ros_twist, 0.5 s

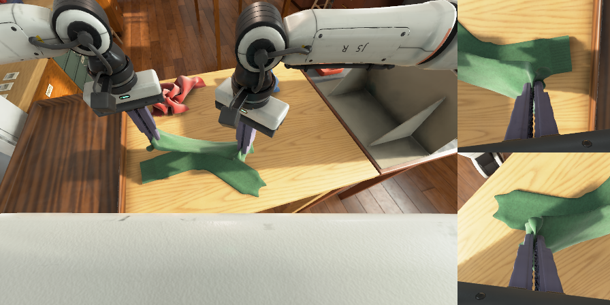R 373 -38 129, 0 0 -100, 58 82 0, 4. L 410 202 128, 0 0 -100, -34 94 0, 4. Base. Head 0 60. Camera 137 0 507, 50 0 -87, 0 -100 0

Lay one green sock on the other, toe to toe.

right_twist: {linear: {x: 0.022, y: -0.003, z: -0.029}, angular: {x: 0.00, y: 0.00, z: 0.00}}
right_gripper: {position: 0.001}
left_twist: {linear: {x: 0.022, y: -0.002, z: -0.029}, angular: {x: 0.00, y: 0.00, z: 0.00}}
left_gripper: {position: 0.002}
cmd_vel: {linear: {x: 0.000, y: 0.000}, angular: {z: 0.000}}
head: {pan: 0.00, tilt: 0.00}
